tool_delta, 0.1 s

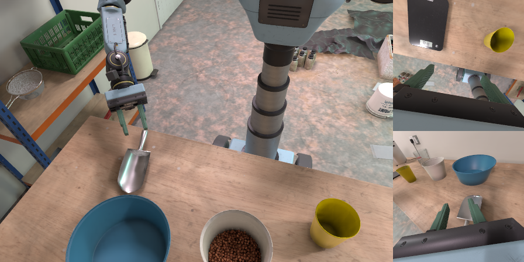R -212 563 510, 29 43 -86, -94 -3 -33, 44. L 435 437 289, 0 100 0, -94 0 34, 110. Camera 684, -5 75 66, 100 7 0

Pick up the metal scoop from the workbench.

R476502492493498517501 L500500500
